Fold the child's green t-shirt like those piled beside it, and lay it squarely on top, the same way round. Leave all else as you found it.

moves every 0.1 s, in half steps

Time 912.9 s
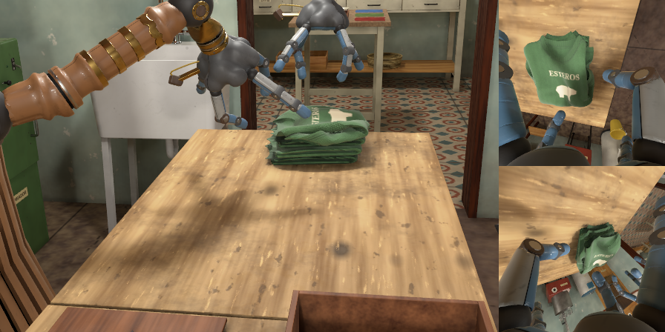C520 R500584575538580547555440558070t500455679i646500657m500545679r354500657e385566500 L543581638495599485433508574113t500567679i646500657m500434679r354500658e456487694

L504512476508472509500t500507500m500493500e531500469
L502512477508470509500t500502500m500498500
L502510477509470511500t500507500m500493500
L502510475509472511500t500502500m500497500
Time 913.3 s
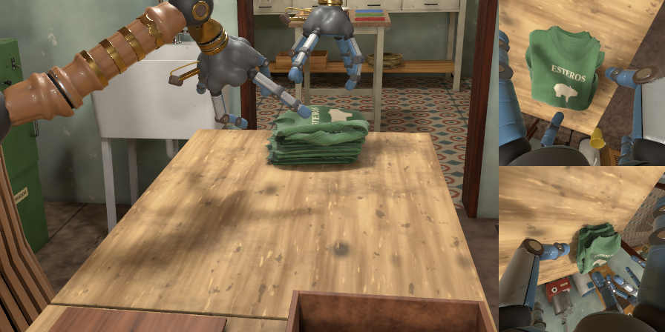C520 R500584575538580547555440558070t500455679i646500657m500545679r354500657e385566500 L544584634491599489419499559122t500571679i646500657m500429679r354500658e462487688

L504508471510474510500t500507500m500493500
L503508466510474510500t500502500m500498500
L505508459512474508500t500507500m500493500
L507510458512474508500t500502500m500497500e538500445
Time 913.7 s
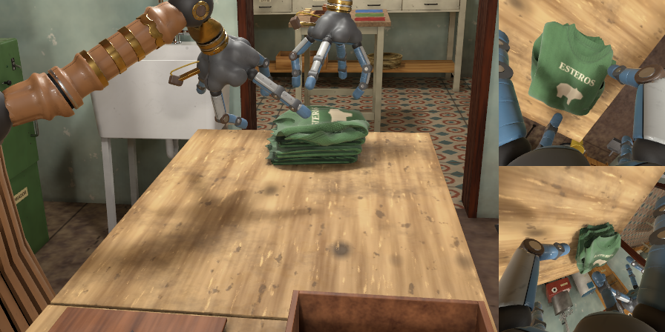C520 R500584575538580547555440558070t500455679i646500657m500545679r354500657e385566500 L546587626484599495408487538135t500578679i646500657m500423679r354500658e469488679

L507508458511474507500t500507500m500493500e538498445
L505508462511476507500t500502500m500498500
L503512469509478508500t500506500m500493500
L502514475509478508500t500501500m500498500
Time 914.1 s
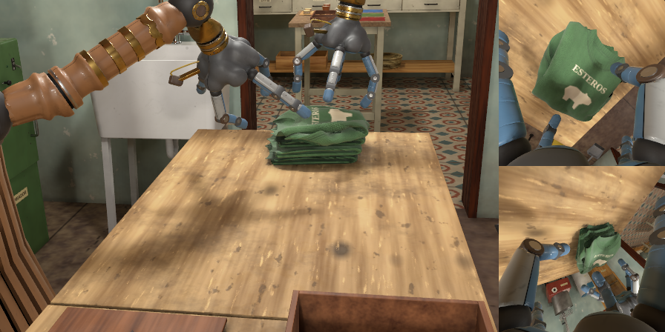C520 R500584575538580547555440558070t500455679i646500657m500545679r354500657e385566500 L547590618478598499404479518146t500583679i646500657m500417679r354500658e475489668

L502516480509480505500t500506500m500494500
L501518486507482505500t500510500m500490500
L500530490505490503500t500512500m500485500
L498542494t500512501m500484500
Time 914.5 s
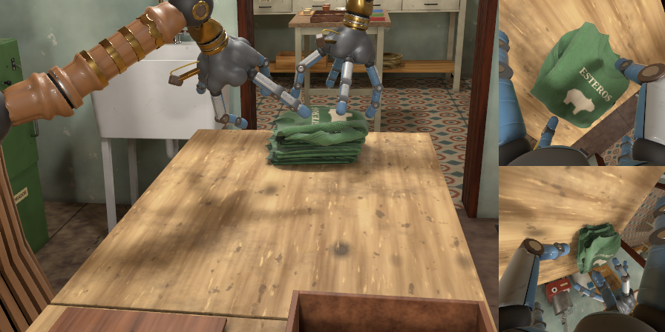C520 R500584575538580547555440558070t500455679i646500657m500545679r354500657e385566500 L548595616474596501404474504168t500594679i646500657m500406679r354500658e478492660

L496548495t500509500
L496544498t500509500
L493526498t500505499e500512484
L490506498t500501500e500500497
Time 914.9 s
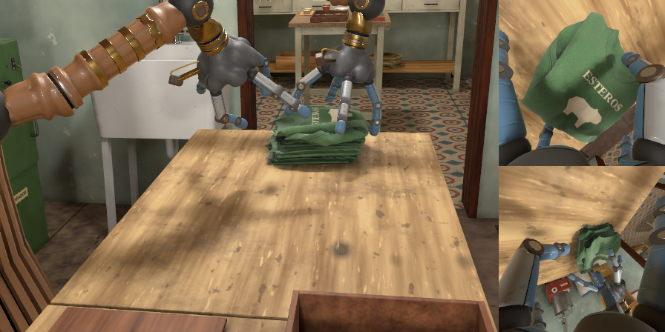C520 R500584575538580547555440558070t500455679i646500657m500545679r354500657e385566500 L547604615473596501404473504190t500606679i646500657m500395679r354500658e478496656

L489496499e498498504
L486496499t500499500
L486496499
L484498500
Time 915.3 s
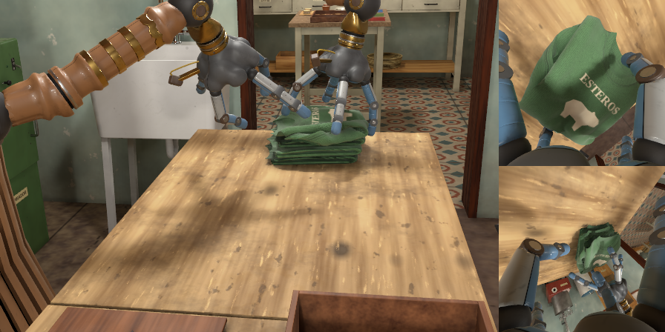C520 R500584575538580547555440558070t500455679i646500657m500545679r354500657e385566500 L545604615474597501403474504190t500605679i646500657m500395679r354500658e477496659

L484498500
L483498498
L483498498
L484498500
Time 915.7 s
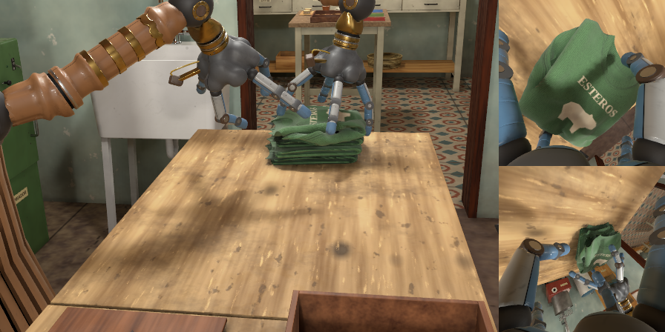C520 R500584575538580547555440558070t500455679i646500657m500545679r354500657e385566500 L542604615474597501403474504191t500605679i646500657m500394679r354500658e475496662

L486498499
L486498499m500503501
L489498499
L490498500m500504501
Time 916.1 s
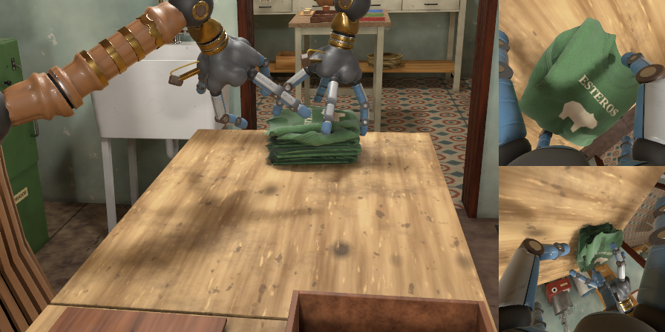C520 R500584575538580547555440558070t500455679i646500657m500545679r354500657e385566500 L540604616474597501403474504191t500605679i646500657m500394679r354500658e474497664

hold
hold
hold
hold
hold
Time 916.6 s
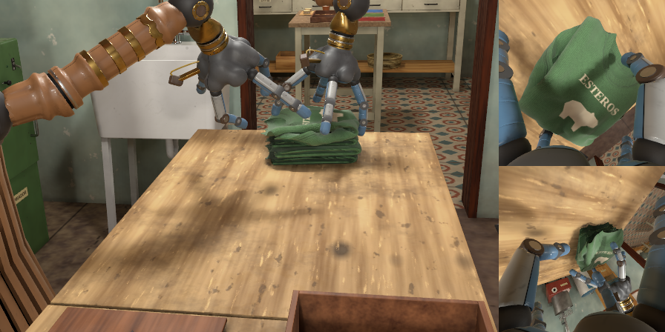C520 R500584575538580547555440558070t500455679i646500657m500545679r354500657e385566500 L539604616474597501403474504190t500605679i646500657m500395679r354500658e474497665

L509494498
L517490499m499503501
L517486499m499500500
L512482498499500498500m500499500
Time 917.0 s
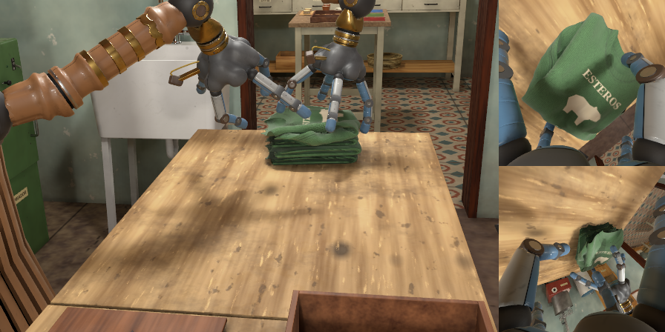C520 R500584575538580547555440558070t500455679i646500657m500545679r354500657e385566500 L543602616474597501404474504188t500605679i646500657m499397679r354500658e475496662

L507476499e507484499
L504470499500500497500
L500460497501500494500m500499500
L495456497
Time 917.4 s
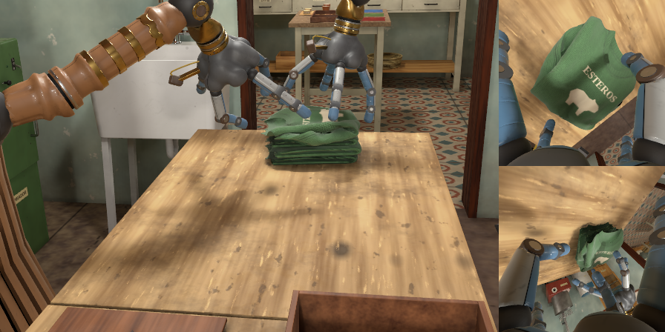C520 R500584575538580547555440558070t500455679i646500657m500545679r354500657e385566500 L544595616477597501403477504190t500605679i646500657m500395679r354500658e475492665

L494456499499500496500
L497458500498502494500t500498500m500502500
L497458503498502494500t500495501i500500501m500506502r501500501
L495458504498502494500t500498500m500501500r499500500e493476524
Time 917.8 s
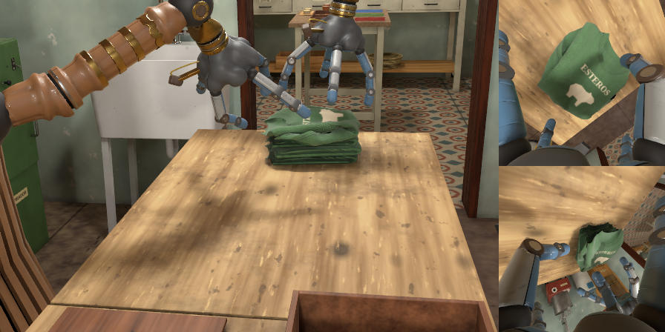C520 R500584575538580547555440558070t500455679i646500657m500545679r354500657e385566500 L544588616481598500402481506185t500602679i646500657m500397680r354500658e473488672

L494458505496504493500t500499500
L491456505496504493500t500494501i497500503m500511502r504500503
L489456506498502494500t500500499i499500500m500500499r501500500
L488456507498502494500t500496499i501500499m500503499
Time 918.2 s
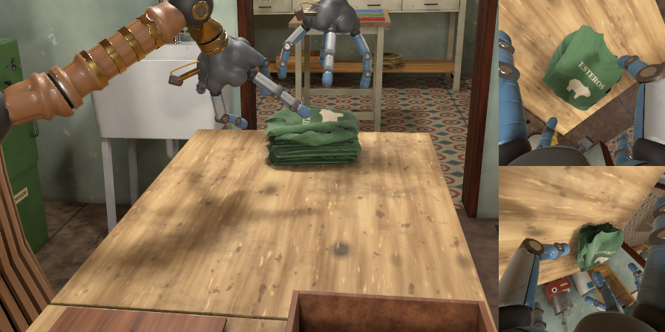C520 R500584575538580547555440558070t500455679i646500657m500545679r354500657e385566500 L543578618486599498401487508175t500598680i644500659m500403681r360500662e470483679

L488460507498504494500i502500498m500505498
L488464507498504494500t500495500m500510499e486482524
L488466507498502494500t500491500m500509499e488480523
L488468507498502494500t500490500
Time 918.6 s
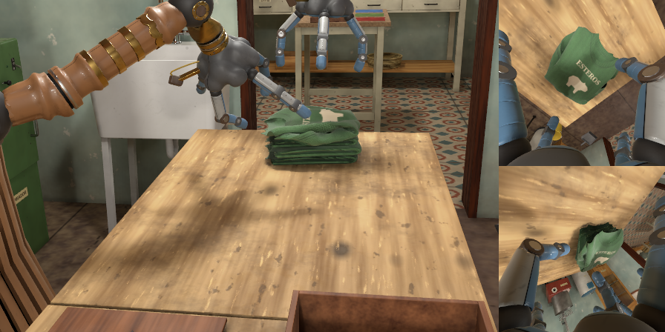C520 R500584575538580547555440558070t500455679i646500657m500545679r354500657e385566500 L540570620492600497401492511162t500593679i646500657m500411679r360500663e466479686

L487472506496502495500t500492500m500505500
L488474507497502497500t500494500m500506500
L487476506499502496500t500494500m500506500
L488478505499502496500t500503500m500505500
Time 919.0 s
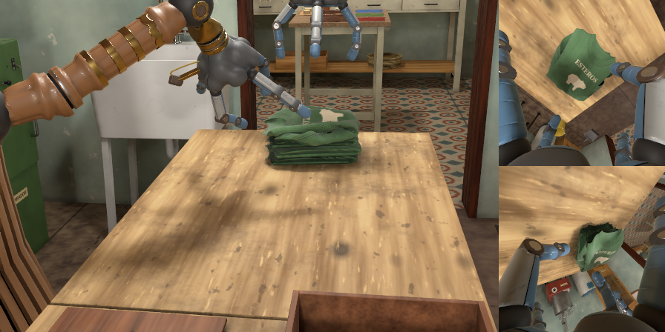C520 R500584575538580547555440558070t500455679i646500657m500545679r354500657e385566500 L538564622496600495401497513144t500582679i646500657m500418678r360500663e462477691

L493486501t500493500i496500504m500518500r497500497
Lt500499500i500501500m500501500r494500495
Li500500499m500500501
Lt500501500m500493500r495500496
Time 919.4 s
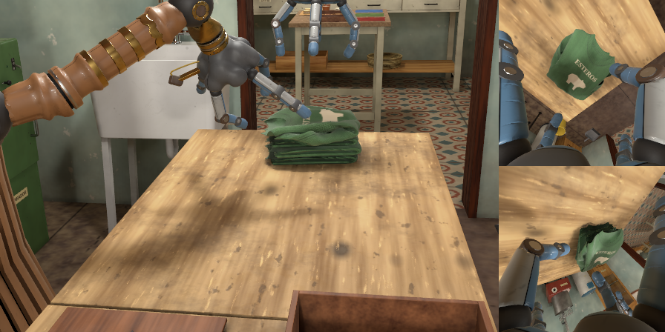C520 R500584575538580547555440558070t500455679i646500657m500545679r354500657e385566500 L538563622496600495401497513137t500581679i644500660m500424679r357500660e461476692

Rt500501500 Lt500499500m500499500r497500497
R503498497500496500500 L500500503499506498500t500498500m500503500r499500499
R510500497502494499500 L505500509496512495500t500493500i503500497m500512500r501500501
R514502499500494497500 L506502513493514495500t500495500i505500495m500503500r499500499
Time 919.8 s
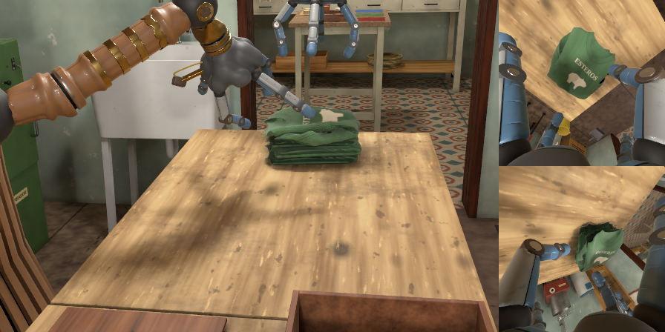C520 R502584575537580548553440559069t500456679i646500657m500545679r354500657e387566500 L539564623498600493402499519128t500576679i640500663m500429679r355500658e461477693

R516500500500494497500t500501500 L506502513493516495500t500496500m500502500
R518500500502492499500t500504499i498500502m500495499r502500502 L507502515493518495500t500496500e491502508
R519500498502490499500t500501500i501500500m500498500r500500501 L508502516493518495500t500495500i505500495m500509499r499500499
R519502498500490497500t500503499i500500501m500497499 L507504518494518492500t500499500i506500495m500502500r498500498
